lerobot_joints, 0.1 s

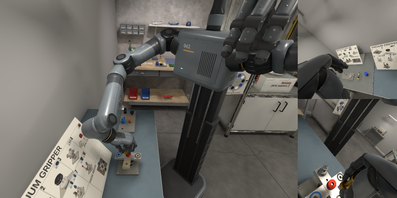R joints 64 27 -77 63 113 -89 -116, 500 -63 142, -6 2 -100, -93 37 6, 16, tips 17 29 124, 25 63 125, 6 62 124, -14 42 56. L joints 61 100 -15 111 -81 94 -146, 436 257 659, 0 0 -100, -100 0 0, 96, tips 17 13 122, 29 -106 123, 6 -107 125, -18 -107 121. Torso joints 891. Base. Camera 743 333 700, -59 -62 -51, -74 67 4
{"right_j1.pos": 64.0, "right_j2.pos": 27.1, "right_j3.pos": -76.7, "right_j4.pos": 63.2, "right_j5.pos": 112.6, "right_j6.pos": -88.5, "right_j7.pos": -115.6, "right_grip.pos": 17, "right_thumb_x.pos": 16.8, "right_thumb_y.pos": 29.4, "right_thumb_z.pos": 123.6, "right_index_x.pos": 24.9, "right_index_y.pos": 62.7, "right_index_z.pos": 124.8, "right_middle_x.pos": 5.6, "right_middle_y.pos": 61.7, "right_middle_z.pos": 124.3, "right_ring_x.pos": -13.5, "right_ring_y.pos": 42.2, "right_ring_z.pos": 56.4, "left_j1.pos": 61.0, "left_j2.pos": 100.5, "left_j3.pos": -15.2, "left_j4.pos": 110.5, "left_j5.pos": -80.6, "left_j6.pos": 94.0, "left_j7.pos": -145.6, "left_grip.pos": 100, "left_thumb_x.pos": 16.9, "left_thumb_y.pos": 12.7, "left_thumb_z.pos": 122.0, "left_index_x.pos": 29.1, "left_index_y.pos": -106.0, "left_index_z.pos": 123.5, "left_middle_x.pos": 5.6, "left_middle_y.pos": -106.9, "left_middle_z.pos": 124.6, "left_ring_x.pos": -18.0, "left_ring_y.pos": -107.0, "left_ring_z.pos": 121.0, "t1.pos": 890.7, "forward.pos": 0.0, "left.pos": 0.0, "turn_left.pos": 0.0}

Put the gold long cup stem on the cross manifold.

{"right_j1.pos": 64.4, "right_j2.pos": 16.1, "right_j3.pos": -76.5, "right_j4.pos": 47.0, "right_j5.pos": 110.1, "right_j6.pos": -90.0, "right_j7.pos": -122.4, "right_grip.pos": 2, "right_thumb_x.pos": 17.8, "right_thumb_y.pos": 44.5, "right_thumb_z.pos": 119.1, "right_index_x.pos": 23.9, "right_index_y.pos": 54.8, "right_index_z.pos": 122.6, "right_middle_x.pos": 5.6, "right_middle_y.pos": 55.3, "right_middle_z.pos": 121.7, "right_ring_x.pos": -13.4, "right_ring_y.pos": 42.3, "right_ring_z.pos": 56.3, "left_j1.pos": 61.5, "left_j2.pos": 100.1, "left_j3.pos": -15.4, "left_j4.pos": 110.6, "left_j5.pos": -80.8, "left_j6.pos": 94.3, "left_j7.pos": -145.3, "left_grip.pos": 100, "left_thumb_x.pos": 16.9, "left_thumb_y.pos": 12.7, "left_thumb_z.pos": 122.0, "left_index_x.pos": 29.1, "left_index_y.pos": -106.0, "left_index_z.pos": 123.5, "left_middle_x.pos": 5.6, "left_middle_y.pos": -106.9, "left_middle_z.pos": 124.6, "left_ring_x.pos": -18.0, "left_ring_y.pos": -107.0, "left_ring_z.pos": 121.0, "t1.pos": 890.7, "forward.pos": 0.0, "left.pos": 0.0, "turn_left.pos": 0.0}
